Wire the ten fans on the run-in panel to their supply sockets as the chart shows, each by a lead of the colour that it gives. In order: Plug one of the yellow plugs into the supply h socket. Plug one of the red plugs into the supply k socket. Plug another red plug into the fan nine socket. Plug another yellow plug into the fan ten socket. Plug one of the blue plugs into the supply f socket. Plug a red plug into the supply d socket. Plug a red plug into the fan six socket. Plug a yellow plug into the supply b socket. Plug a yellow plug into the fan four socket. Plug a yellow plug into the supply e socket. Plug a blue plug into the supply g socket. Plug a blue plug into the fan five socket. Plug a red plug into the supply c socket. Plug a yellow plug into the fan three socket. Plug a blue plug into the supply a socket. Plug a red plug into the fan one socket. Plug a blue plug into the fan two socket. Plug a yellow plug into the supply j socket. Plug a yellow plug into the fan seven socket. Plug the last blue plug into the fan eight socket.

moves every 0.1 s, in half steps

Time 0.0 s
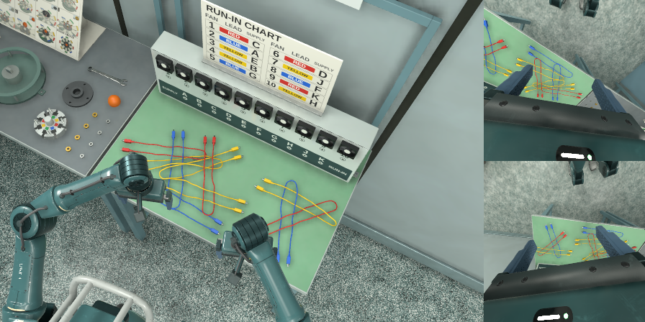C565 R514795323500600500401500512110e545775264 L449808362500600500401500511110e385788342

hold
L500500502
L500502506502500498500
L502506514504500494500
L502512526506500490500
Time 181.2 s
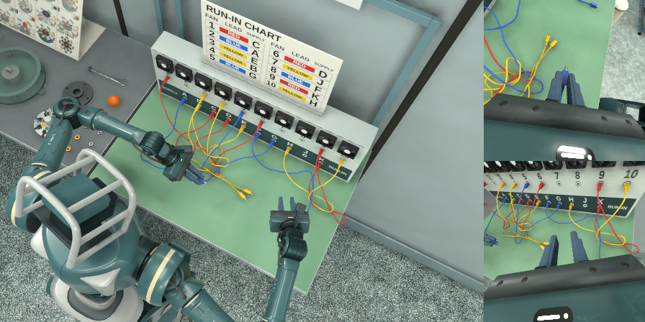C565 R548850383499553585600501500024e524838267 L480872407567571476467500406011e374840447

L482480558500466500500
L476474578500456500500
L474472588500450500500
L474476590500448502500
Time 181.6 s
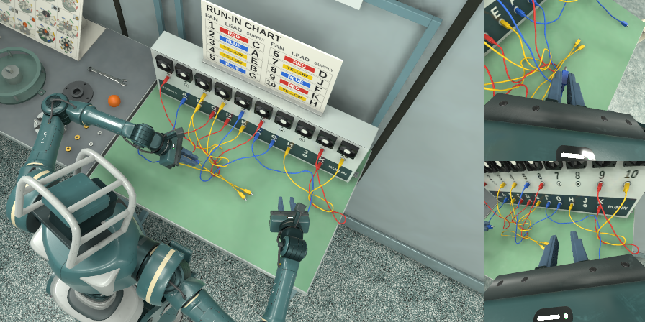C565 R548850383499553585600501500024e524838267 L474866424571571499500500400011e366836448

L472482592500448502500
L468484594502448500500
L464488594502448500500
L462490592500448500500e478488500
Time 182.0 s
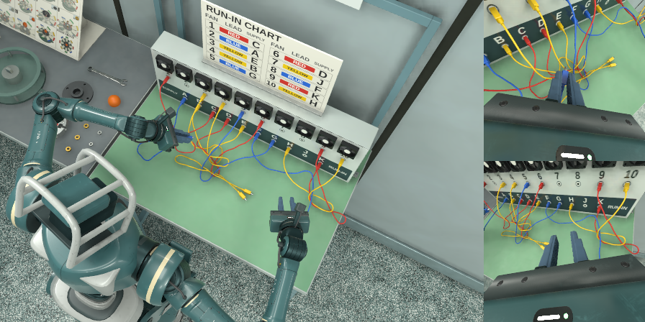C565 R548850383499553585600501500024e524838267 L467863444565571526537500407011e360834448

L464494592500448500500e484488500
L468498592500450500500e492494500
L472500592500450500500e506498500
L474502592500448500500e516496500
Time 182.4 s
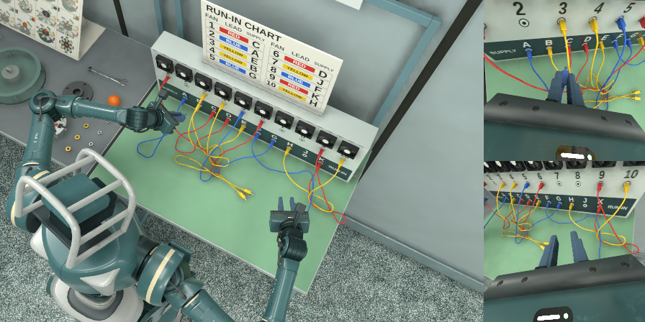C565 R548850383499553585600501500024e524838267 L460863463551571548569499428011e358833448

Re500504500 L478500592502450500500
L484500588502454502500
L494502578500464502500e530494502
Re500502500 L504498566500476500500
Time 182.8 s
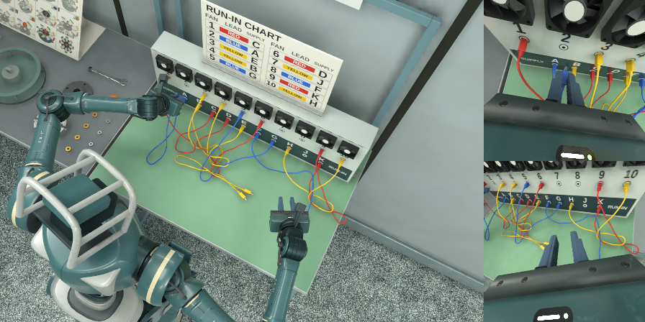C565 R548850383499553585600501500024e524839268 L458863482533571562588500452011e364832449

L508502546e520498500
Re498488496 L508504530
L506506514500500500500
hold
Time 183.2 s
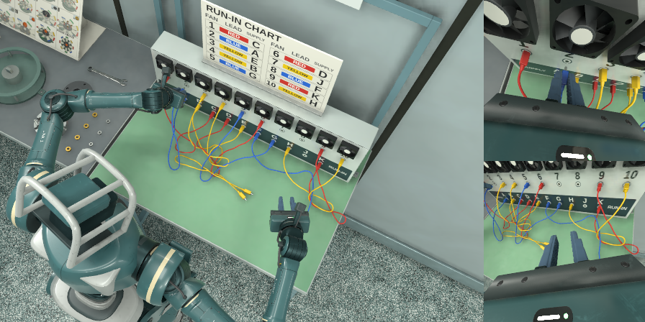C565 R548850384499553585600501500024e524838267 L459863487532571562589500455011e367831449

hold
hold
L502500508502500500500
L506502514
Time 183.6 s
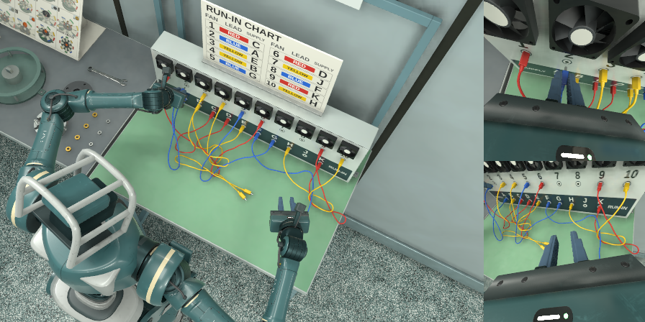C565 R548850383499553585600501500024e524838267 L459864488532571563589500455011e367831449

L508502516
L510502516500500498500
L510500516
L510502518
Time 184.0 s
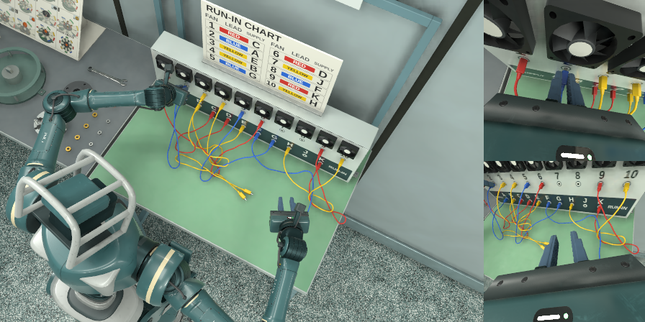C565 R548850383499553585600501500024e524838267 L461864491532571563589500455011e369832448

L510502518
L510504518
hold
hold
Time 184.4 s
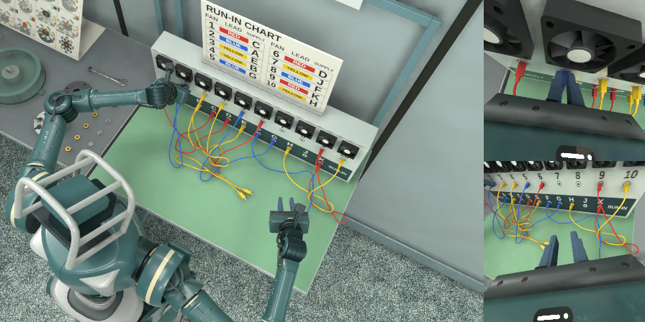C565 R547850383499553585600501500024e524838267 L462864492532571563589500455011e371832448

L504502506
L500502500
hold
L500502500
L500502500500500500500
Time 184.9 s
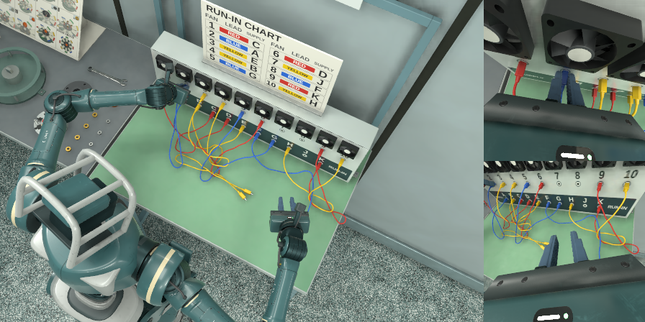C565 R548850383499553585600501500024e524838267 L462864492532570563589500455011e370832448

hold
L500502500500500500514
L500502500500500500513
hold
